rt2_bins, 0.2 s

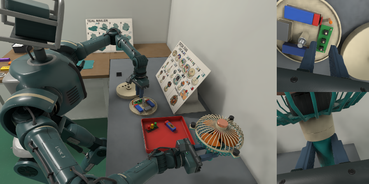R 643 -280 127, 99 13 1, 13 -99 -1, 29. L 421 158 66, -1 0 -100, -49 87 1, 24. Base. Camera 332 -642 673, 8 80 -59, 100 -10 1

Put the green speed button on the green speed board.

0 128 128 128 128 128 128 255 133 115 138 128 128 177 197 128 128 128
